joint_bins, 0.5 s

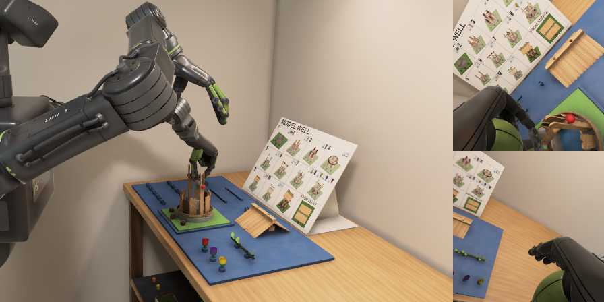R joints 118 15 -73 98 -97 106 -100, 426 9 393, 0 0 -100, 100 0 0, 96, tips 15 -12 123, 21 106 124, 4 106 125, -13 107 122, -28 104 102. L joints 78 65 -72 114 54 -92 56, 480 348 150, -13 19 -97, -96 -27 7, 3, tips 15 -34 124, 16 -59 126, 7 -44 70, -9 -41 62, -22 -40 56. Torso joints 398. Base. Camera 330 -1023 601, 16 95 -26, 99 -15 4

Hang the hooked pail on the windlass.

128 128 128 128 128 128 128 255 128 128 128 128 128 128 128 128 128 128 128 128 128 128 128 127 128 127 131 127 125 132 1 128 128 128 128 128 128 128 128 128 128 128 128 128 128 128 128 128 128 128
